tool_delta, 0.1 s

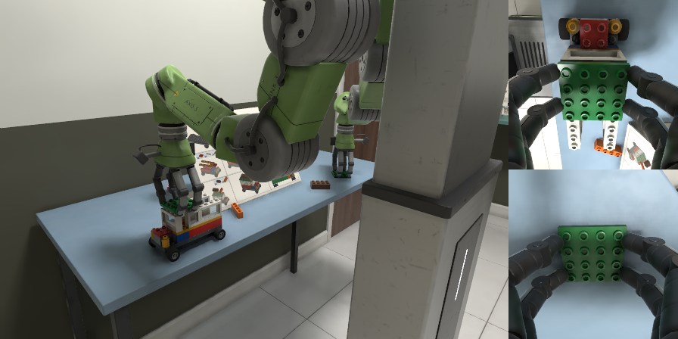R 339 394 1193, 0 100 1, -2 1 -100, 52, tips 19 -34 147, 18 34 147, -18 34 147, -18 -34 147. L -173 301 679, 0 100 0, -69 0 72, 58, tips 18 37 146, 18 -37 146, -18 -37 146, -18 37 146. Base. Camera 413, 0 31 95, 100 0 0

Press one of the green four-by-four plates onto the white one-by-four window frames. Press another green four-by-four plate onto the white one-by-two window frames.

R500501502500500500499t500500500i500500499m500501500r500500500 L500501501500500500485t500485497i500523495m500523495r500478495 B500500500
